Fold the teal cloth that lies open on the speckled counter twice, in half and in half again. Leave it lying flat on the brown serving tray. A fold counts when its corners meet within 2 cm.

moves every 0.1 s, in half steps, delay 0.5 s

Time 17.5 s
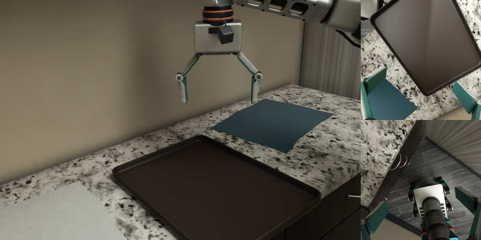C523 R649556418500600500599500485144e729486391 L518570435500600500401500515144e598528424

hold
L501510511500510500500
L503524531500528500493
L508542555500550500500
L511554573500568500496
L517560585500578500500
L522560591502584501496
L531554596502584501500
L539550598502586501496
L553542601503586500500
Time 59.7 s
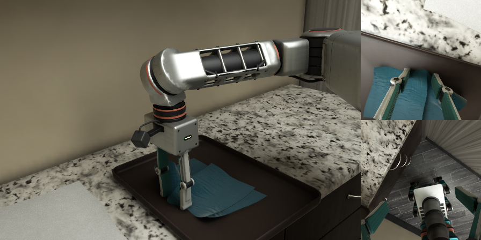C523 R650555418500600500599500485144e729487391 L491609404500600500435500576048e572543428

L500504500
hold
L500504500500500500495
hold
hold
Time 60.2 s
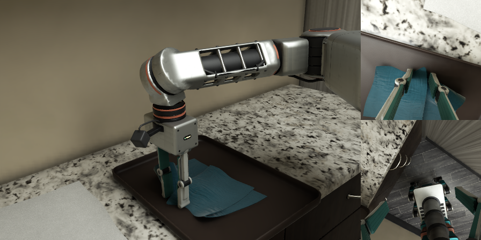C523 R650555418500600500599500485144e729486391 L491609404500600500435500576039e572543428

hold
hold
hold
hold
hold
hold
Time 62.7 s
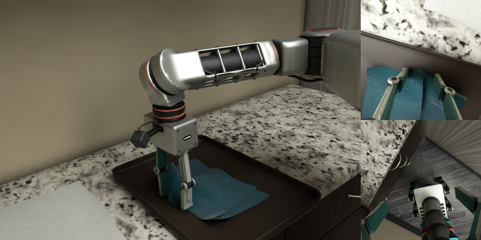C523 R650555418500600500599500485144e729486391 L491609404500600500435500576063e571543428

L502486501
L505466504500500500503
L513440513
L527428527502498501500
L546440552500494500500
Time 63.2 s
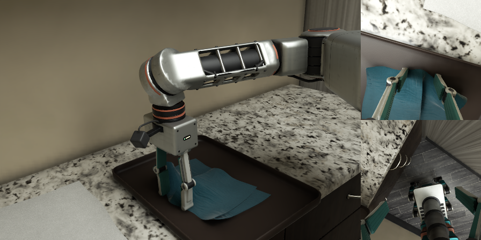C523 R650555418500600500599500485144e729487391 L491609404500600500435500576063e571543428

L561462571500490500500
L567488579498490499500
L565502575500492500500
L555512559500494500500
L542514544
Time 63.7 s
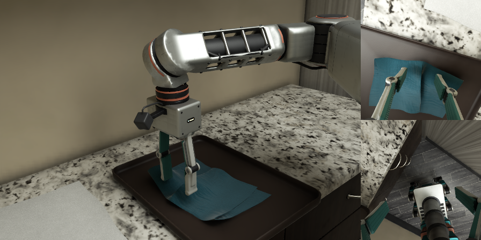C523 R650555418500600500599500485144e729486391 L495598408500600501434500575067e577535428

L526512526
hold
hold
hold
L501520498500500500496
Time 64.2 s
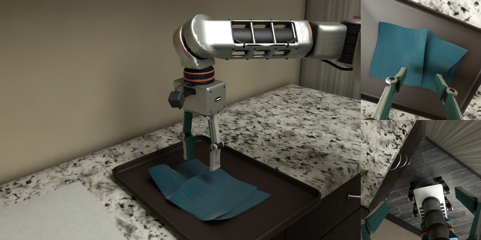C523 R650555418500600500599500485144e729486391 L509598423499600500430500571067e592539426

L502538497
L501550496
L500546497
L501538498
L500528500
L500518500
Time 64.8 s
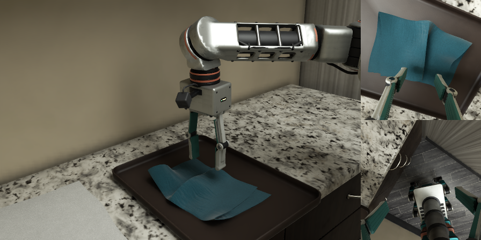C523 R650555418500600500599500485144e729486391 L510601424500600500430500571063e594543425

L500508500501500498508
L501506498
L501508498500500500517e503496500
L504508498e506490499
L505506497500500500509e506490499
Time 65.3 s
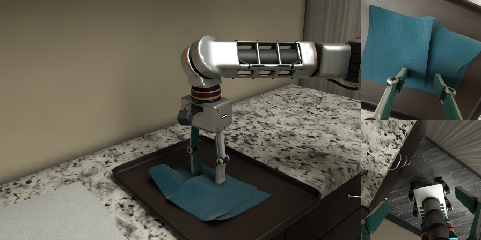C523 R650555418500600500599500485144e729486391 L510609424500600500430500571063e594549425

L505506497e506492499
L504506495500500500509
L504506495
L504506495500500500509
L504508495e503496500
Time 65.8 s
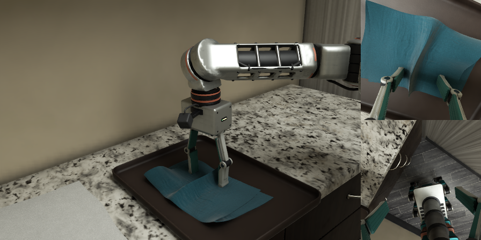C523 R650555418500600500599500485144e729486391 L510609423500600500430500571083e594547425

L504506495500500500508e504488501
L504506495
L502506497
hold
L501504498
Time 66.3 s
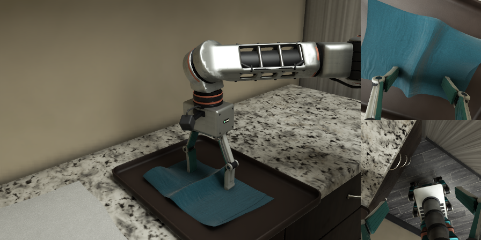C523 R650556418500600500599500485144e729486391 L511610423500600500430500571106e595547424

hold
L501504498
hold
L501504498500500500507
L500506500
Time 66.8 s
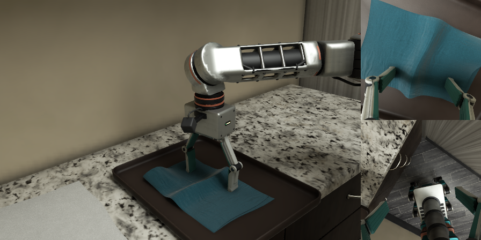C523 R650555418500600500599500485144e729486391 L512611422500600500430500571115e596546424

L500508500500500500515
L499510502
L499508502
hold
L499502502
L497486500
L494468498500500500490
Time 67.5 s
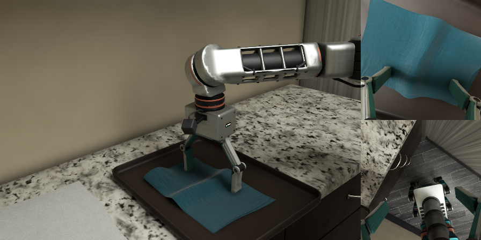C523 R649556418500600500599500485144e729486391 L512612422500600500430500571130e596547424

L483446486500502500490
L470436471500506500478
L447448450500510500500
L432468438500512500470
L424486432498512499500
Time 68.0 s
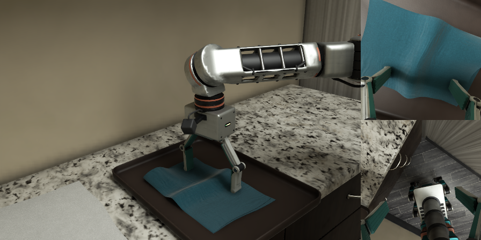C523 R649556418500600500599500485144e729486391 L511609422500600500430500571130e596545425

L429496435500512500479
L441498445500510500500
L457500458499508502500
L474500474499504502500
hold
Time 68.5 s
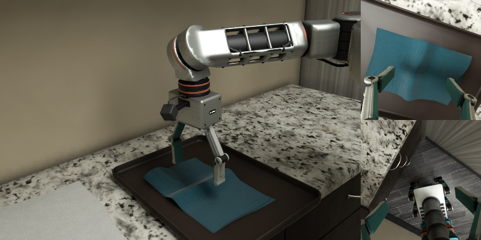C523 R650556418500600500599500485144e729486391 L500601412500600500435500576100e583534428

hold
hold
L497518495
L493536492500500500496
L495546491
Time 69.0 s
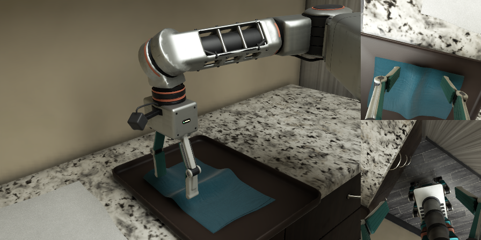C523 R649556418500600500599500485144e729486391 L491601404500600500439500579096e571532428

L497542498
L501534498
L500526500
L500516500
L500508500500500500493
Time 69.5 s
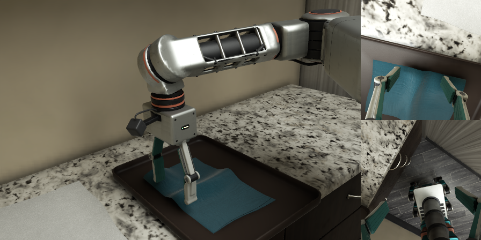C523 R649556418500600500599500485144e729486391 L490605403500600500439500579095e570536428

hold
L500504500500500500490
L499504502500500500490
L499504502
hold
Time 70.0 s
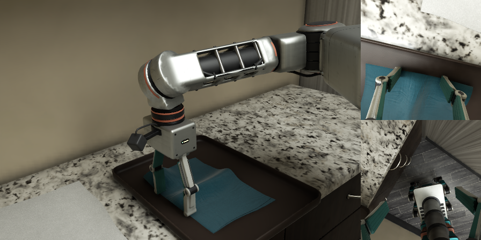C523 R650555418500600500599500485144e729486391 L490610402500600500439500579085e570540428

L499504502500500500494
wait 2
L500504500
hold
L500504500502500501490
L500504500502500501490
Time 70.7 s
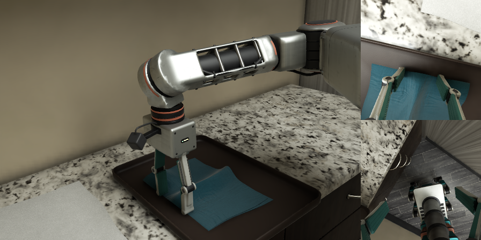C523 R650556418500600500599500485144e729486391 L490609402500600500439500579075e570539428

hold
hold
L499506502502500501495
hold
hold
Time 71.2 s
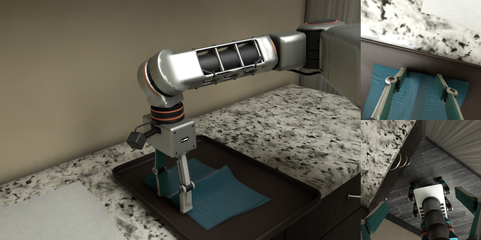C523 R650555418500600500599500485144e729486391 L490609402500600500439501579061e570539428

hold
hold
hold
hold
L500496503
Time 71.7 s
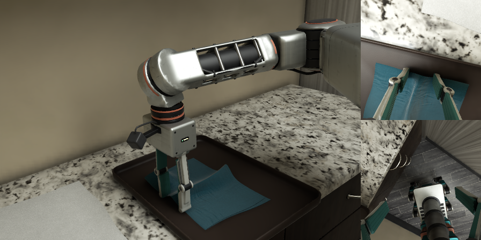C523 R650555418500600500599500485144e729486391 L490609402501600500439500579057e570539428

L502488504
L511476512
L525468517500502500496
L542468531500504500500
L554476538500506500491
L559488545500506500500
L559496545500506500500
L548502536
L534502525
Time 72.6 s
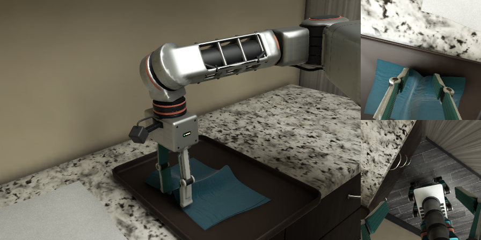C523 R650555418500600500599500485144e729486391 L493605404500600500439500580057e575535428

L518502512
L508502506498500499497
Le503492500
hold
L500500500
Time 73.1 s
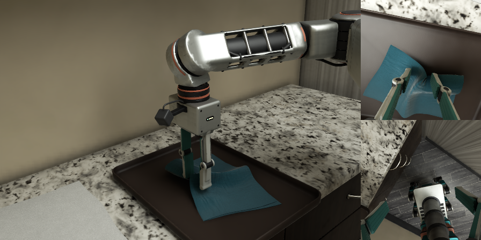C523 R650555418500600500599500485144e729486391 L505603413500600500442500582048e589536427

hold
hold
L483500489
L465500477
L446500465
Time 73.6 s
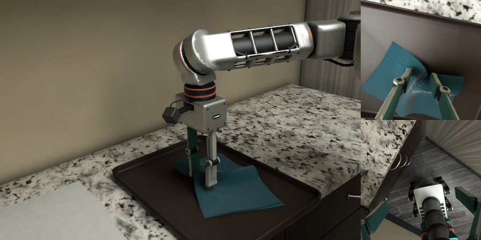C523 R650555418500600500599500485144e729486391 L506603414500600500442500582045e590535426

L437502460
L439506461
L446512465
L454516471
L463518476
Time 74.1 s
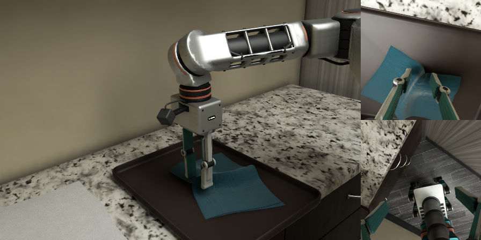C523 R650556418500600500599500485144e729486391 L501603411500600499443501582045e584534427

L476514486
L488508493
L497502498502500501500
hold
hold
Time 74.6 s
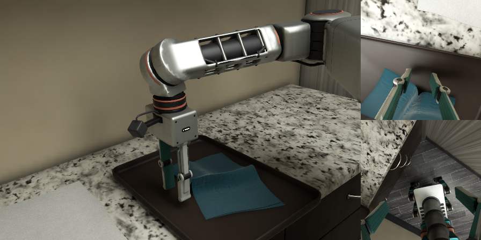C523 R649555418500600500599500485144e729486391 L489606403501600500443501582045e570535428

L509480507500502500500
L522460515500504500497
L543444529501508498500
L561444539501512496495
L580460551502516494500
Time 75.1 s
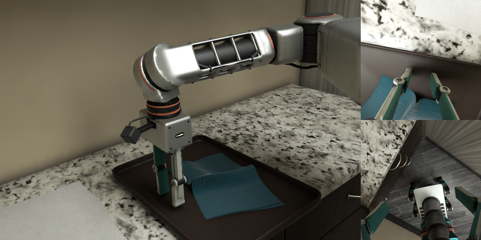C523 R649556418500600500599500485144e729486391 L488607403500600500443500582045e568536428

L590480557503518492500
L596500559505518491500
L594514552503518492497
L577520541503514492500
L559520529502510494500e549520490
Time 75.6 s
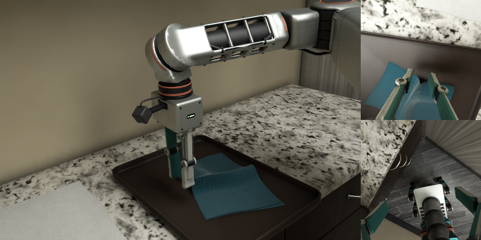C523 R649555418500600500599500485144e729486391 L498597409502600501448500585038e579527427

L535514517
hold
L505502504
hold
hold
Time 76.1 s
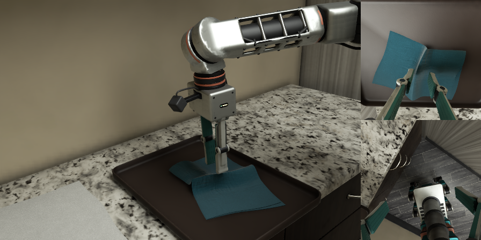C523 R650556418500600500599500485144e729486391 L517599420507600503459500591035e596528425

L500508497500500500504
L502518494
L502528494
L502534497
L500534500
L500530500
